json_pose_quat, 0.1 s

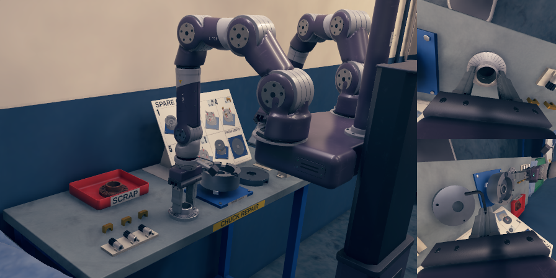R 389 -162 144, -2 71 -71, -1 71 71, 5. L 346 210 31, 0 0 -100, -11 99 0, 50. Base. Camera -486 1050 616, 64 -71 -30, -73 -68 7
{"right": {"position": [0.389, -0.162, 0.144], "rotation": [0.005, 0.010, -0.924, -0.382], "gripper": 0.005}, "left": {"position": [0.346, 0.210, 0.031], "rotation": [0.000, 0.055, -0.998, -0.002], "gripper": 0.050}, "base": [0.000, 0.000, 0.000]}

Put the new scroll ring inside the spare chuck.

{"right": {"position": [0.388, -0.162, 0.144], "gripper": 0.000}, "left": {"position": [0.346, 0.211, 0.036], "gripper": 0.040}}
